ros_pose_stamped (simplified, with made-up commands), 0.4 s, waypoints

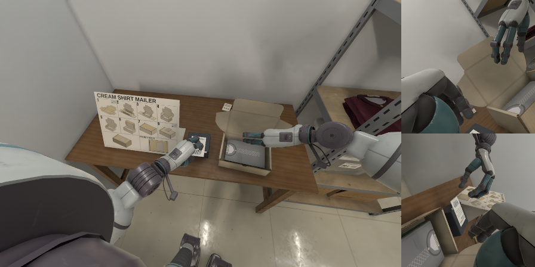R 554 -95 192, 52 30 -80, -37 92 11, 115, tips 22 -10 153, 30 125 155, 6 125 154. L 418 161 147, 55 -18 -82, -78 26 -57, 37, tips 21 -29 153, 30 -87 154, 6 -87 155. Base. Camera 103 25 755, 56 20 -80, 33 -94 0
right_pose: {position: {x: 0.5543, y: -0.0947, z: 0.1921}, orientation: {x: -0.165, y: 0.934, z: 0.110, w: 0.297}}
right_gripper: {position: 0.1146}
right_thumb: {thumb_x: 0.0215, thumb_y: -0.0096, thumb_z: 0.1531}
right_index: {index_x: 0.0296, index_y: 0.1254, index_z: 0.1548}
right_middle: {middle_x: 0.0058, middle_y: 0.1254, middle_z: 0.1543}
left_pose: {position: {x: 0.4184, y: 0.1608, z: 0.1475}, orientation: {x: -0.556, y: 0.774, z: -0.244, w: 0.177}}
left_gripper: {position: 0.0372}
left_thumb: {thumb_x: 0.0209, thumb_y: -0.0293, thumb_z: 0.1534}
left_index: {index_x: 0.0295, index_y: -0.0870, index_z: 0.1544}
left_middle: {middle_x: 0.0059, middle_y: -0.0868, middle_z: 0.1546}
base: {forward: 0.0000, left: 0.0000, turn_left: 0.000}

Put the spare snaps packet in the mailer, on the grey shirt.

right_pose: {position: {x: 0.5546, y: -0.0952, z: 0.1916}, orientation: {x: -0.165, y: 0.934, z: 0.111, w: 0.297}}
right_gripper: {position: 0.1143}
right_thumb: {thumb_x: 0.0215, thumb_y: -0.0097, thumb_z: 0.1534}
right_index: {index_x: 0.0297, index_y: 0.1252, index_z: 0.1549}
right_middle: {middle_x: 0.0058, middle_y: 0.1253, middle_z: 0.1542}
left_pose: {position: {x: 0.4185, y: 0.1601, z: 0.1475}, orientation: {x: -0.557, y: 0.774, z: -0.243, w: 0.178}}
left_gripper: {position: 0.0374}
left_thumb: {thumb_x: 0.0210, thumb_y: -0.0291, thumb_z: 0.1534}
base: {forward: 0.0121, left: -0.0636, turn_left: -0.002}
